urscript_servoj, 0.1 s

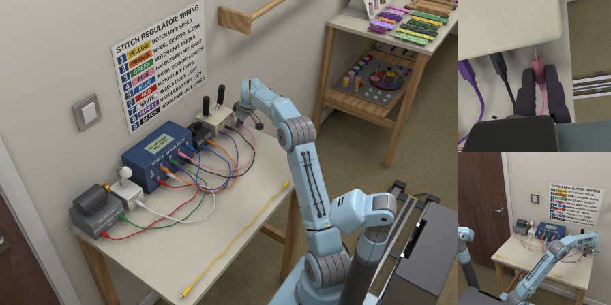R joints 36 40 5 64 -13 71 -55, 631 -340 879, 30 0 -95, -1 -100 0, 12. Torso joints 310. Base. Camera -134 749 1939, 44 -59 -67, -80 -59 -1
servoj([0.6264, 0.7031, 0.0811, 1.1229, -0.2183, 1.2446, -0.9579])
rq_move(214)
set_torso([0.310])
set_base([0.000, 0.000, 0.0000])

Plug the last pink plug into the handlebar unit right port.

servoj([0.6221, 0.7136, 0.0822, 1.1029, -0.2230, 1.2559, -0.9624])
rq_move(255)
set_base([0.000, 0.000, 0.0002])
